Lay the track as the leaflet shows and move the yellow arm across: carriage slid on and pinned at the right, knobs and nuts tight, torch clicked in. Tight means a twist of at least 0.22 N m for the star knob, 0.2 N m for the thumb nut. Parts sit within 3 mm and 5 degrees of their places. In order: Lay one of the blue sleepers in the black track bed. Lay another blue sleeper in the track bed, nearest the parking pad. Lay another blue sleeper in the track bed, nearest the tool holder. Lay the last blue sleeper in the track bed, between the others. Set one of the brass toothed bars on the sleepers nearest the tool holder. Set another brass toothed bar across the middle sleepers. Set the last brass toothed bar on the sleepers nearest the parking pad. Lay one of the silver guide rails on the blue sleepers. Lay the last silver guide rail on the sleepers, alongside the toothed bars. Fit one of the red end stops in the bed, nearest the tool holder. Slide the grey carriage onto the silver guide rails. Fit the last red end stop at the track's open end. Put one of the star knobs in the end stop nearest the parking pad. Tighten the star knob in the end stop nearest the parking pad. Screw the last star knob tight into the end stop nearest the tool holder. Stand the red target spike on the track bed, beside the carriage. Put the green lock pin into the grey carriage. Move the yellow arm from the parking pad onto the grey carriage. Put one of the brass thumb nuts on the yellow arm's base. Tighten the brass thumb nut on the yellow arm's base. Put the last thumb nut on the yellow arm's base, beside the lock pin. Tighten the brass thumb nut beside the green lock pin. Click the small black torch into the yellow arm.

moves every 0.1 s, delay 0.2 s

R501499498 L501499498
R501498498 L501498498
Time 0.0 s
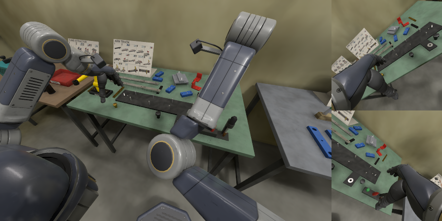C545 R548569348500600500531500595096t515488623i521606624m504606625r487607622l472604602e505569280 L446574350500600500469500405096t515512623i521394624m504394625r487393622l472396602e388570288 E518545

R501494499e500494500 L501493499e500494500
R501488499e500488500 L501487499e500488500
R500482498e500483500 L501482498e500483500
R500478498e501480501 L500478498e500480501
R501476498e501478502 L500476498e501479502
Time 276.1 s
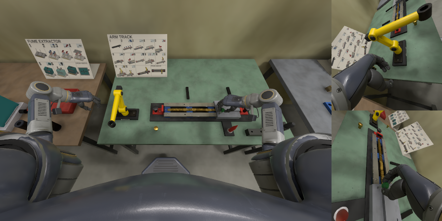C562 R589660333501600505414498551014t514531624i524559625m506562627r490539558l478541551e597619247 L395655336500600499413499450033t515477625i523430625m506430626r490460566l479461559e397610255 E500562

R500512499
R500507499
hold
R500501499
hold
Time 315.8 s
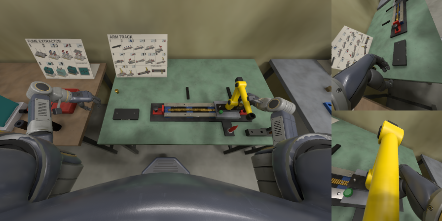C562 R614659341478597506526500597031t515525624i524569625m507574626r490541566l479539559e603614237 L395655336500600499413499450033t515477625i523430625m506430626r490460566l479461559e397610255 E500562

R504500521i499495499m500497500
R476499518i500499500m500500501
R467499503m500501500
R472499485t507505500m500501500
R497499477e492505480
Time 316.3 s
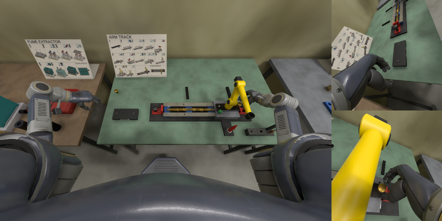C562 R617659346478597505526501597034t508519624i524569625m506568626r490541566l479539559e606611243 L394654336499600500413499450033t515477625i523430625m506430626r490460566l479461559e396610256 E500562

R524500480t501502500e504495488
R534501493m500494499
R527501512m499491498
R504500521i498495499m500497499
R476499518m500500499
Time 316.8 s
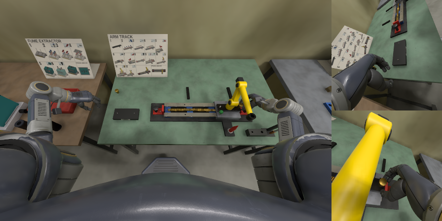C562 R621659340478597506526500597032t516525624i525573626m506571626r490541566l479539559e606612236 L395655336500600499413499450033t515477625i523430625m506430626r490460566l479461559e397610255 E500562

R467499503m500501500
R472499486e488509483
R496499477t506506500
R524499480t501501500
R534501493
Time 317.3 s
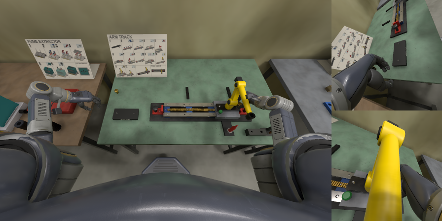C562 R613659342478597506526500597030t515524624i523568625m506571626r490541566l479539559e604613239 L395655336500600499413499450033t515477625i524430625m506430626r490460566l479461559e397610255 E500562

R527501512i500498500m499491498
R503500521m500498500
R476499518e501500513
R467499503e494506498
R473499485t506504500e488510483
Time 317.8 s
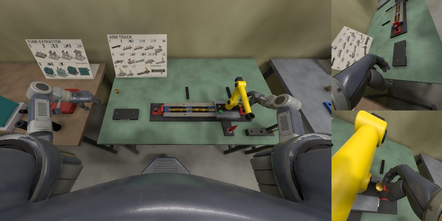C562 R622659345478597505526501597029t514524625i524569625m506568625r490541566l479539559e606611242 L394655336499600500413499450033t515477625i524430625m506430626r490460566l479461559e396610255 E500562

R497499477t505506500
R524499480t501502500
R534501494
R527501512t499499500m499491498
R503500521m500498499
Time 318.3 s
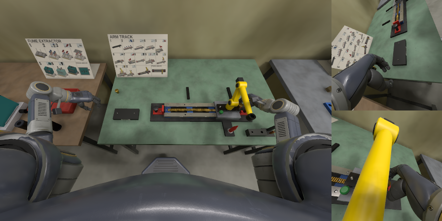C562 R619659339478597506526500597033t516526625i525573626m507573627r490541566l479539559e605613235 L395655336500600499413499450033t515477625i523430625m506430626r490460566l479461559e397610255 E500562

R476500518e501500513
R467499503m500501500
R473499485t507504500
R497499477t506506499
R524499480t501502500
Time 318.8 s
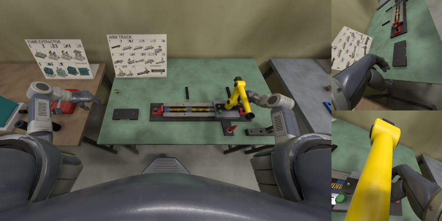C562 R614659345478597505526500597031t513522625i524569625m506568625r490541566l479539559e606611241 L394655336499600499413499450033t515477625i524430625m506430626r490460566l479461559e396610256 E500562

R533501494
R526501512m499492497
R504500521m500498499e512491521
R476499518e502499512
R467499503e493507498
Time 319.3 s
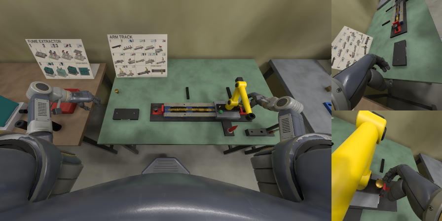C562 R623659344478597506526500597028t515525625i524569626m506568625r490541566l479539559e606611239 L395655336499600500413499450033t515477625i523430625m506430626r490460566l479461559e396610255 E500562

R472500485t507504500
R497499477t507506499
R524499480t502501500
R533500494t499500500
R527501512t499499500m499492498
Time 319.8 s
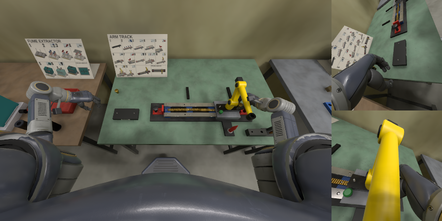C562 R614659341478597506526500597031t515525625i524569625m507574626r490541566l479539559e604613236 L395655336500600499413499450033t515477625i523430625m506430626r490460566l479461559e397610255 E500562

R504500521m500498500
R476500518e501499513
R467499503e494505497
R472499485t506504500
R497499477t506506500
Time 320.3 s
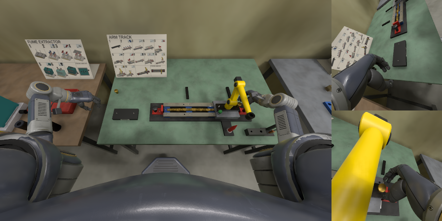C562 R617660346478597505526501597034t508519624i524569625m506568625r490541566l479539559e607610242 L394655336499600500413499450033t515477625i523430625m506430626r490460566l479461559e396610256 E500562

R525499480t501502500
R534500493
R526501512m499492498
R503500521m499498499
R476499518e502499513
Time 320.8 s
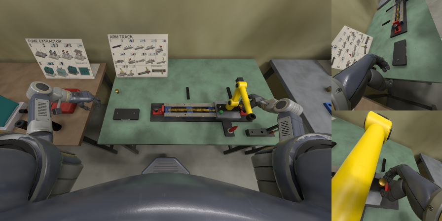C562 R623659340478597506526500597030t515525624i524571626m507569626r490541566l479539559e606611236 L395655336500600499413499450033t515477625i523430625m506430626r490460566l479461559e397610255 E500562

R467499503m500501500
R473500485
R497499477t506506500
R524499480t501501500
R533500494m499494499
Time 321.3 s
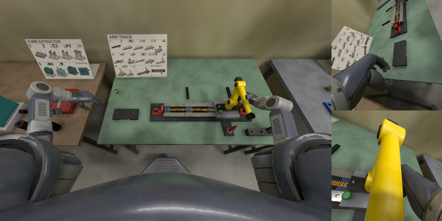C562 R613660344478597505526500597030t514524625i524569625m506569625r490541566l479539559e605612238 L395655336499600499413499450033t515477625i523430625m506430626r490460566l479461559e396610255 E500562

R527501512m499491498e516487518
R514500518m500497500
R504499511m501500500
Rm500501500
hold
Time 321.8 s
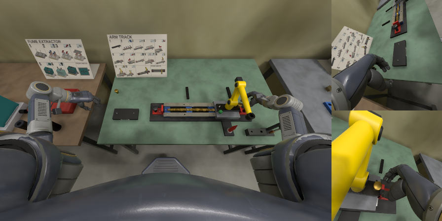C562 R624659344478597505526500597028t515525625i524569626m506568625r490541566l479539559e608608241 L394655336499600500413499450033t515477625i523430625m506430626r490460566l479461559e396610255 E500562

hold
hold
hold
R501501499
hold
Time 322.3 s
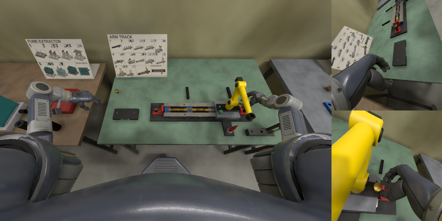C562 R624659345478597506526500597029t515525625i524569625m506568625r490541566l479539559e609608242 L395655336500600500413499450033t515477625i523430625m506430626r490460566l479461559e397610255 E500562

hold
R500499499
hold
R497499500
R482499504
R467500505
R467500493
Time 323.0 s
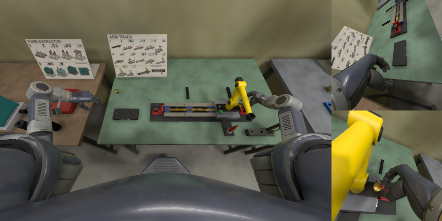C562 R624659345478597506526500597029t515525625i524569625m506568625r490541566l479539559e609609242 L395655336499600500413499450033t515477625i523430625m506430626r490460566l479461559e397610255 E500562

R480500480t511504500e489508480
R510499478e498500483
R531500485t501501500e507493495
R531501502t499500500m500493498e512490511
R517501518e512490522
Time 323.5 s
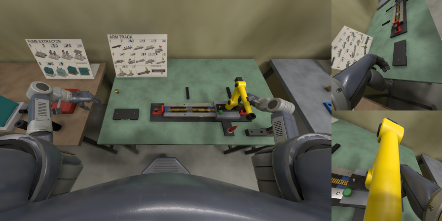C562 R616659340478597506526500597032t516525624i524569625m507575627r490541566l479539559e605612235 L395655336500600499413499450033t515477625i523430625m506430626r490460566l479461559e397610255 E500562

R489499521m500499500
R469499512
R468499494m500501500
R481500480t509505500
R511499478
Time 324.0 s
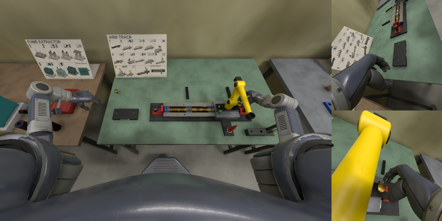C562 R619660346478597505526501597031t509523624i524569625m507568625r490541566l479539559e607610242 L394654336499600500413499450033t515477625i524430625m506430626r490460566l479461559e396610256 E500562

R531500485t501501500e508491494
R531500503t499500500m499493499
R518501518m499495499
R489500521m500499500
R469499512
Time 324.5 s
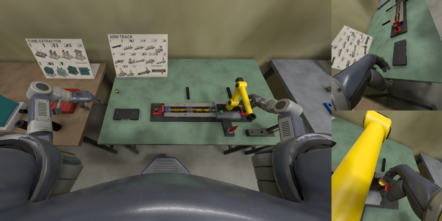C562 R623660341478597506526500597030t516525624i524570626m507570625r490541566l479539559e608610237 L395655336500600499413499450033t515477625i523430625m506430626r490460566l479461559e397610255 E500562

R468498494e492508490
R480499479t510505501
R511499477
R531501485t501501500
R531501503m499493498
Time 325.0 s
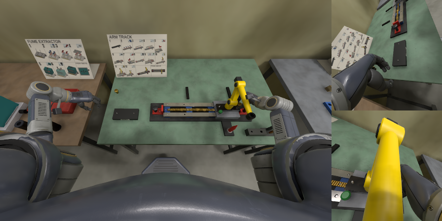C562 R614659342478597506526500597031t514524624i524569625m507572626r490541566l479539559e606611237 L395655336499600499413499450033t515477625i523430625m506430626r490460566l479461559e397610255 E500562

R519501516m499495499
R497499512m500499500
R482499498e497502496
R484499494m500501500
hold
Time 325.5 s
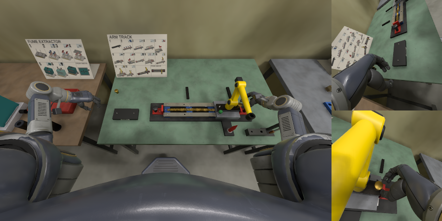C562 R622660344478597505526501597028t515525624i524569625m506568625r490541566l479539559e608609240 L394654336499600500413499450033t515477625i524430625m506430626r490460566l479461559e396610255 E500562

hold
hold
hold
hold
Rt500499500i500501500m500501500
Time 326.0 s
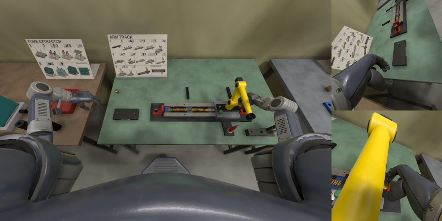C562 R618660343478597506526500597029t515525624i524569625m506569625r490541566l479539559e607610238 L395655336500600499413499450033t515477625i524430625m506430626r490460566l479461559e397610255 E500562

hold
R499499499500490499500
R500500499500474499500
R501500500500463499500
R500499502500460499500
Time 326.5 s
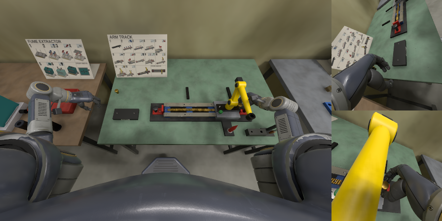C562 R618660343478598504520500598031t515524624i524569625m506570625r490541566l479539559e608609239 L395655336500600500413499450033t515477625i523430625m506430626r490460566l479461559e397610255 E500562

R499499502501459499500
R499499501501459499500
R498498500501469499500
R499498499501485499500
R500499498
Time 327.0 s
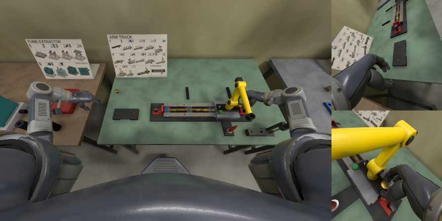C562 R618660343483598489448500586031t515524624i524569625m506570625r490541566l479539559e614600258 L395655336499600499413499450033t515477625i523430625m506430626r490460566l479461559e396610255 E500562

hold
hold
R500501498
R499501498
hold
